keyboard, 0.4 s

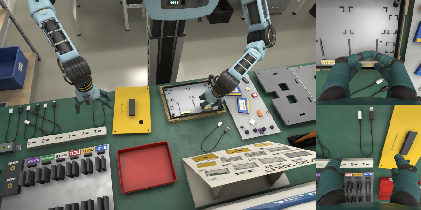R -235 690 404, 0 100 0, 98 0 20, 112, tips 19 -66 131, 19 66 131, -19 66 131, -19 -66 131. L 276 773 482, -4 98 20, 98 0 21, 0, tips 19 7 126, 19 -3 124, -19 -23 131, -19 23 132. Base. Camera 1631, 4 86 51, 100 -5 0

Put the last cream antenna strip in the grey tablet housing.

L> d1 f6 w1
